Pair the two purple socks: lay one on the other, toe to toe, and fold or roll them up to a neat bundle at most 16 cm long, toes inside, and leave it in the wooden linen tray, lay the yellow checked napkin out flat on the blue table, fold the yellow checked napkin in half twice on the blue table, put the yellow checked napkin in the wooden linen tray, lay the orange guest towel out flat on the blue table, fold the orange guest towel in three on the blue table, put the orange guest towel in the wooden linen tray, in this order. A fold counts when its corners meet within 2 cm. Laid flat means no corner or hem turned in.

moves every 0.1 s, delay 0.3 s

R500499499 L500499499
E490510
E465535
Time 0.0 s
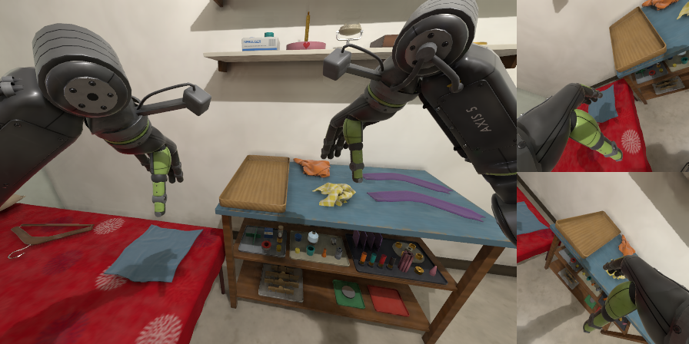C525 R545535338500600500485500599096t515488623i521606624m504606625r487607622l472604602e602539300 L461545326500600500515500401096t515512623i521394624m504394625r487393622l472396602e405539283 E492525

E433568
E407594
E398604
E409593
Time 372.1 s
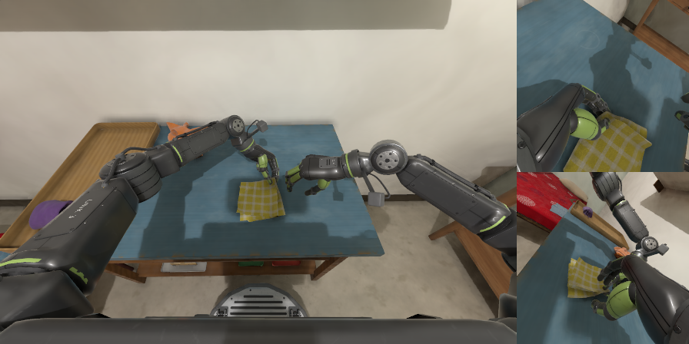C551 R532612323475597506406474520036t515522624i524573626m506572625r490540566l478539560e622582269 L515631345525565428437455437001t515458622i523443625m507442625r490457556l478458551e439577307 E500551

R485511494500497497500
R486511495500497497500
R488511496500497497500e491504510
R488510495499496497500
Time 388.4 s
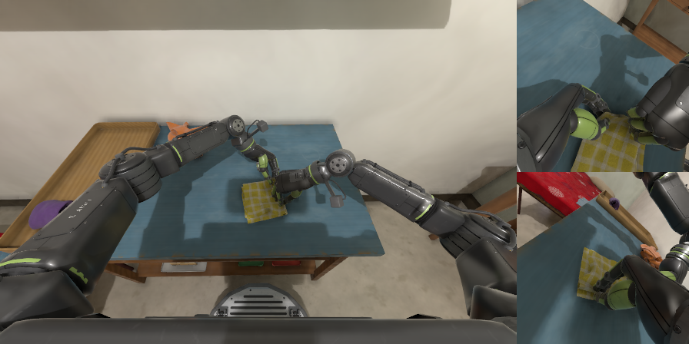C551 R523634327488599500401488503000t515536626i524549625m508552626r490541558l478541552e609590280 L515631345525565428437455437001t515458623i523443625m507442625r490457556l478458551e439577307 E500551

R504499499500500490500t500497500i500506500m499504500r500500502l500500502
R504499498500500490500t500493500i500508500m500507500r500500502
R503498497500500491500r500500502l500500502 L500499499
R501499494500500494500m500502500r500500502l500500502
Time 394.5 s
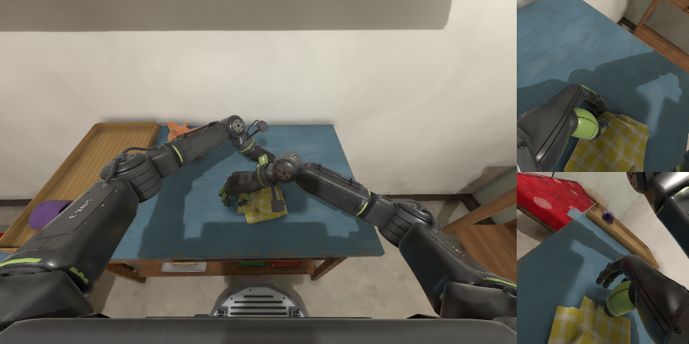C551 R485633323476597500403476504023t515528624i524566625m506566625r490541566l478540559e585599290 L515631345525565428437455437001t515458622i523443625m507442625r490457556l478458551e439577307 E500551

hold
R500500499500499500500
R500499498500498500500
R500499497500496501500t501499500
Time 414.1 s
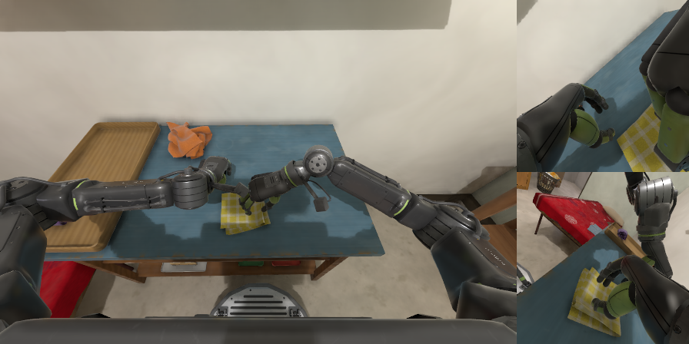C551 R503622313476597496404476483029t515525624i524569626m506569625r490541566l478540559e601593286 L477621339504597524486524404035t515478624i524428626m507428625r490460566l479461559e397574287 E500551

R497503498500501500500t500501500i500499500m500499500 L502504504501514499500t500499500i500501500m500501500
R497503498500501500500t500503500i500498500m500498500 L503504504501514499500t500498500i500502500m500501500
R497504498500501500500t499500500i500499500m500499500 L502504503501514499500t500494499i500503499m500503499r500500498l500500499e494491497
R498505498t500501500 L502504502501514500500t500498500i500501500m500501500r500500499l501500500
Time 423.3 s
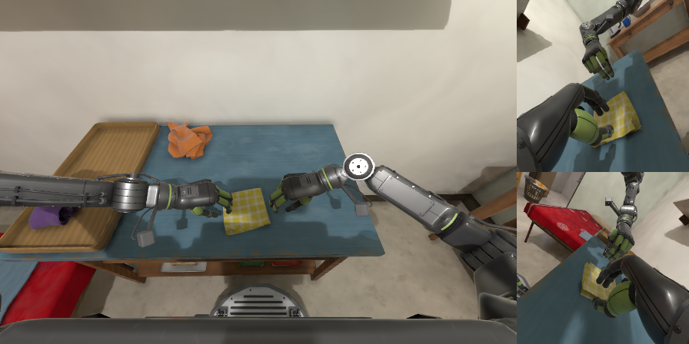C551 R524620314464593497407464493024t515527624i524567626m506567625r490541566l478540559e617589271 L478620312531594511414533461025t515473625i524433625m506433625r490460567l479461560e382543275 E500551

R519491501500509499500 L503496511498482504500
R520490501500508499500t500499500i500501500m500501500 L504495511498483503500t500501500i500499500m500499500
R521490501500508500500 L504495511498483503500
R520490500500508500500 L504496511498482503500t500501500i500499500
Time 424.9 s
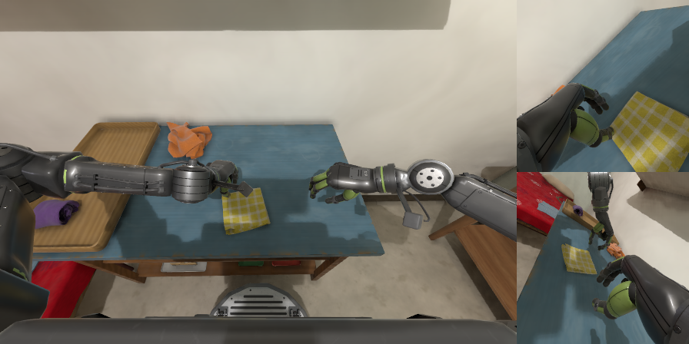C551 R547609316468594512412466532029t515525624i524569626m506569625r490541566l478540559e635568250 L483620332503600506489507401032t515476625i524430625m506430625r490460567l479461560e402561297 E500551

L502511506494482501500e521507511
L501511504495483501500
L500510502497489500500
L499509500
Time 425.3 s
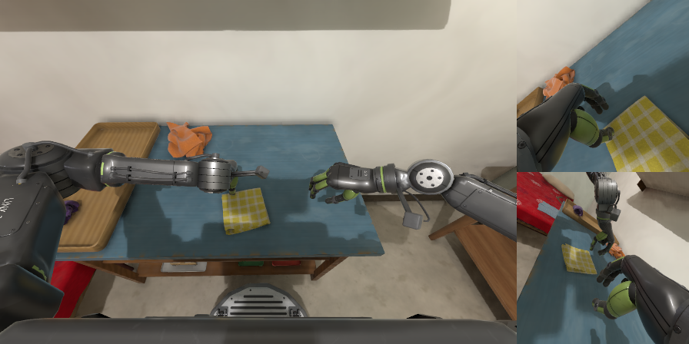C551 R547609316468594511412466532029t515525624i524569626m506569625r490541566l478540559e635568250 L484626335501600498516498401033t515477625i524429625m506429625r490460567l479461560e411565302 E500551

R499499499 L498509499
L499510499
L500510499
L500509499
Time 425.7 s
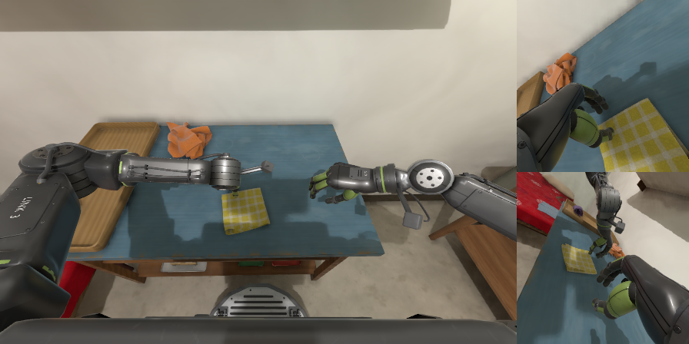C551 R547609316468594512412466532029t515525624i524569626m506569625r490541566l478540559e635568250 L484631336502600495525495403033t515477625i524429625m506429625r490460567l479461560e414568303 E500551

L499507499
L499505499
L499503499
Lt500499500
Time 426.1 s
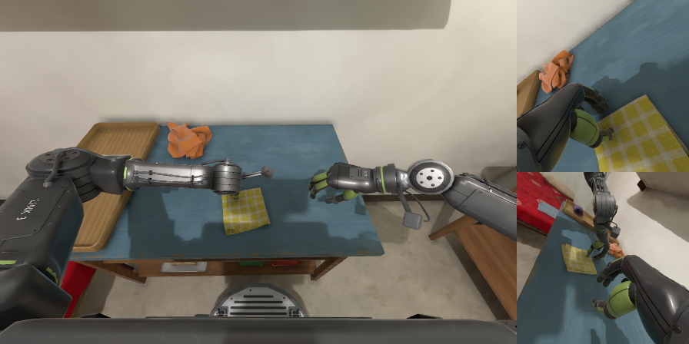C551 R547609316468594511412466532029t515525624i524569626m506569625r490541566l478540559e634568250 L484635336502600495525495403033t515477625i524429625m506429625r490460567l479461560e415570302 E500551

L500499498t501494499i500502500m500503499r500500499l500500499
L500499497499500500500t500495500i500504500m500505500
L500499496498500500500t500496500i500505500
L500499496t500497500i500505500m500504500e500496501
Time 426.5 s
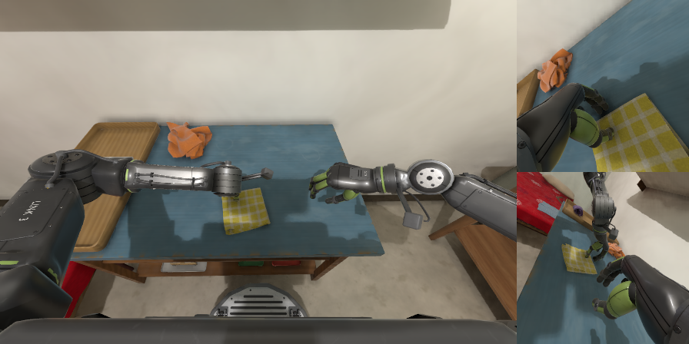C551 R547609316468594511412466532029t515525624i524569626m506569625r490541566l478540559e635568250 L484636336502600495525495403029t515474624i524430625m506430625r490460566l479461560e415571302 E500551

L500498496t500499500i500501500m500501500
L500498497501500500500t500493498i499503499m500503499
L500498496506500501500t501486496i499506498m500507498r500500497l501500498
L501497495510500502500t502481494i499509498m499509497
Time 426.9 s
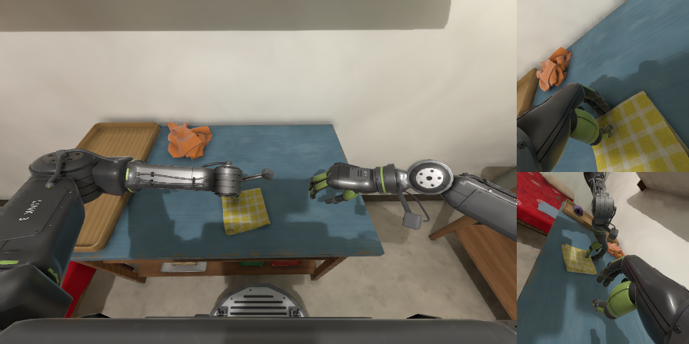C551 R547610316468594511412466532029t515525624i524569626m506569625r490541566l478540559e635568250 L485636334502600494525493403022t515471624i524434625m506434625r490460566l478461559e415570302 E500551

L501497495511500502500i499507498r500500497l501499497
L500498495510500502500i499505499m500505498r500500497
L500500495507500502500t500494498i499504499m500504499l500500498
L500500496504500501500i500505499r500500497l500500498
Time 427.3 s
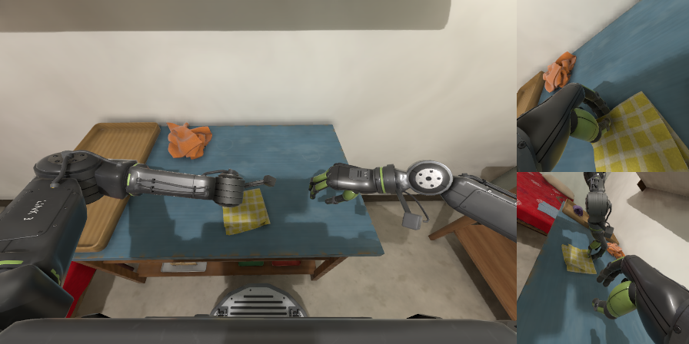C551 R547610316468594511412466532029t515525624i524569626m506569625r490541566l478540559e634568250 L485635333499600507525507404000t516456620i523441623m506442623r490460562l479460556e416572303 E500551

L500499496502500501500t501493498m500504499l500500498
L500499496i500507498m500505498r500499497l500499498
Lt500492497i499507498l500499498
Lm500506498r500499498l500499498
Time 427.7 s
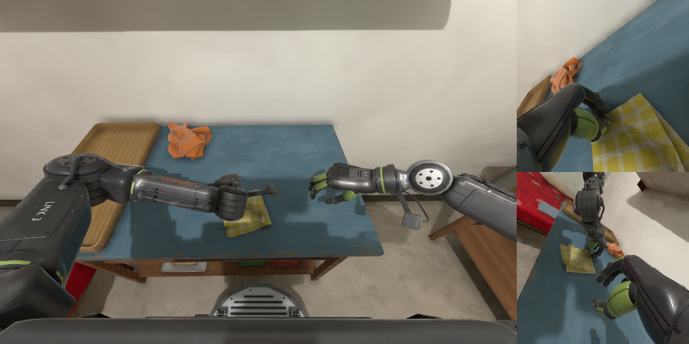C551 R547610316468594511412466532029t515525624i524569626m506569625r490541566l478540559e634568250 L485635332497599513525513404000t517456620i523441624m506443623r490460559l479460554e418573303 E500551

Lt500491497
Lr499499499l500499499
Li499508498l500499499
Lt500490496m499506497r499499499
Li499509497m499507497r500499499
hold
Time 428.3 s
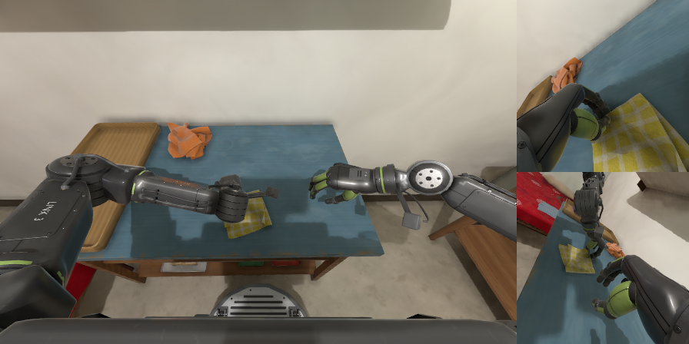C551 R547610316468594511412466532029t515525624i524569626m506569625r490541566l478540559e634568250 L485635332497599513525513404000t517456621i523442625m506444624r490458556l478458551e418573303 E500551

Lr500499499
Lt500489496
hold
R498499499 Li498509497
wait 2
Lm500508497
hold
L499499500t500490496i499509497m499507497r500500501l500500501
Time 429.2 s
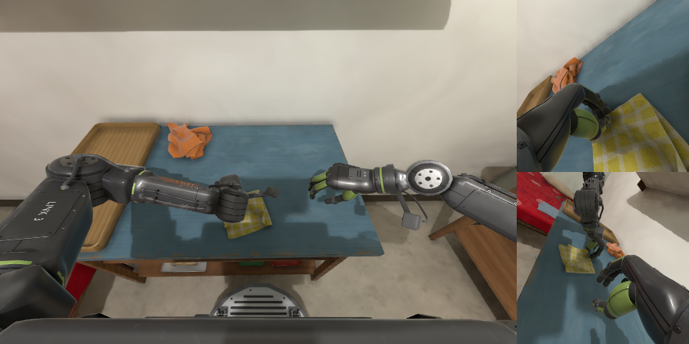C551 R547610316468594511412466532029t515525624i524569626m506569625r490541566l478540559e634569250 L485635332497599513525513404000t517456622i523442625m507444625r490457556l478458551e418573303 E500551

L498499502t499497499i500505498m499503498r500501504l501502502
L498499504498500499500t498509502i500498500m500495500r500502508l501501505
L498499504497500499500t498512502i500496500m500493500r500501505l500502504
L498499504t499518502i500489500m500488501l500501503
L498498504t500512501i500492500m500492501r500500502
L498498504502500500500t500510500i500491500m500491500l500500502
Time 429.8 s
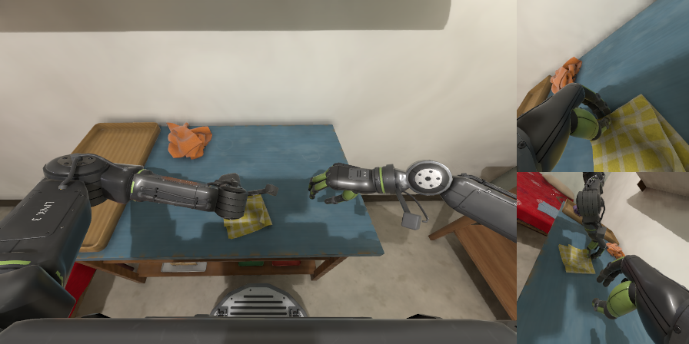C551 R547610316468594511412466532029t515525624i524569626m506569625r490541566l478540559e634569250 L485635333497599510525510404007t515463623i523440625m506441624r490459562l479460555e417573303 E500551

L498498504503500500500t500505500m500495500r500500502
Lr500500502l500500502
L499497499501500500500
L500496498l501500501e502496502
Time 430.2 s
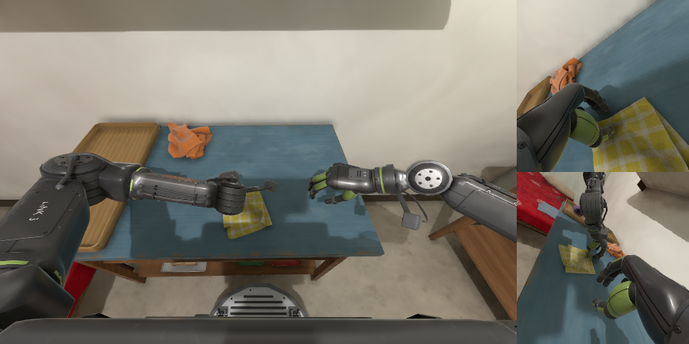C551 R547610316468594511412466532029t515525624i524569626m506569625r490541566l478540559e634569250 L484635335497599512525512404032t515477624i524429625m506429625r490459564l478460557e417573303 E500551

L500495498501500500500r500501501l501500501
L499494497501502500500
L498491497502505501500
L497488498503508501500
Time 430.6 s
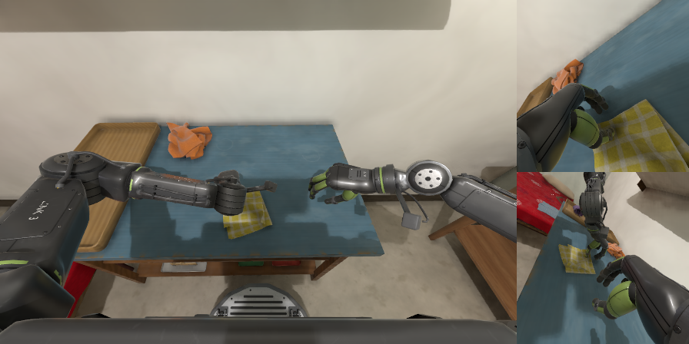C551 R547610316468594511412466532029t515525624i524569626m506569625r490541566l478540559e634569250 L484634335497599513525514404034t515478624i524428625m506429625r490460566l479460559e417571303 E500551

L496485498504509500500
L496482498504508500500
L496481499504508500500
L496483499503508500500e487486497
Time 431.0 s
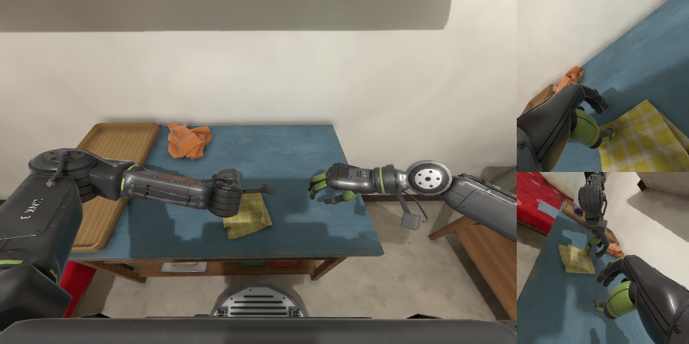C551 R547610316468594511412466532029t515525624i524569626m506569625r490541566l478540559e634569250 L484629335498598517515518403034t515478624i524428625m506429625r490460566l479460559e413568302 E500551

Re501498500 L496486499503509500500
L496490499503507500500
hold
hold
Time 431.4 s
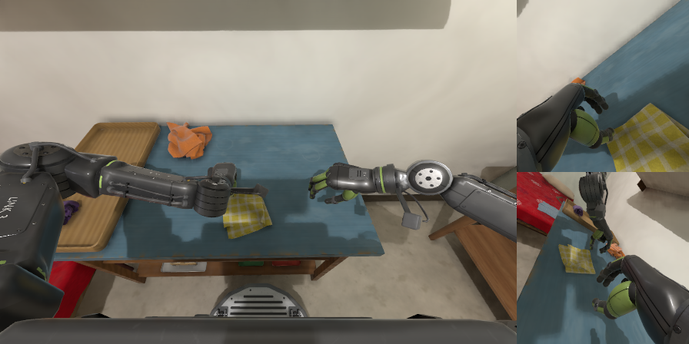C551 R547609316468594511412466532029t515525624i524569626m506569625r490541566l478540559e635568250 L482622335500597523503523403034t515478624i524428625m506429625r490460566l479460559e408562300 E500551

hold
hold
R490501498500496499500 L499500500500505500500t500497500i500501500m500501500
R480504498500493498500i500499500m500499500 L498500501501510500500t501493499i500503500m500503499r500500498l500500498
R471506498500491498500 L497501503501511500500t500498500i500501500m500501500r500500499l500501500
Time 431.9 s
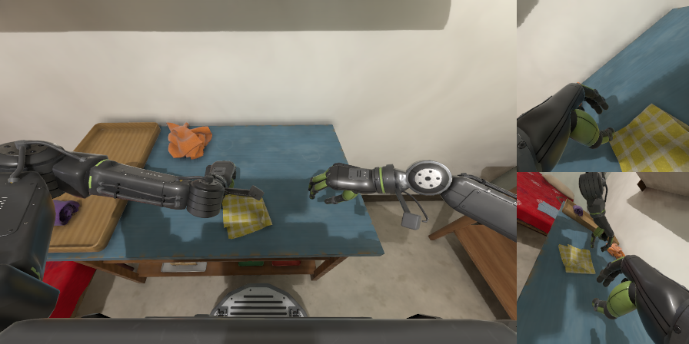C551 R547610316468594511412466532029t515525624i524569626m506569625r490541566l478540559e635568250 L482621335501597524500524403034t515478624i524428625m506429625r490460566l479460559e407562300 E500551

R467507497500491498500t501501500 L497501504501511500500t500501500i500499500r500500501
R464509496500491498500 L497501505501512499500i500499501r500500501
R462509496500491498500i500499500m500499500 L497501505501512499500l500500501
R460510495500491498500t500501500 L496502505501511500500i500501500
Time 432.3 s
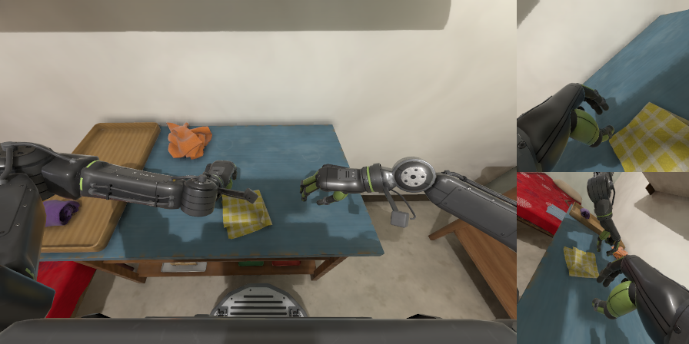C551 R538612316469595508408468522029t515525624i524568626m506569625r490541566l478540559e629578259 L482622336503597524487525404029t515474624i524430625m506430625r490460565l479461559e402560296 E500551

R460511495500491498500 L497502506501511500500i500502499
R462512496500491498500 L497502505501512499500i500501499
R464512496500491498500i500499500m500499500 L497502505501512499500i500501500
R468512496500491498500t500501500 L497503504500512500500i500500501e493492495
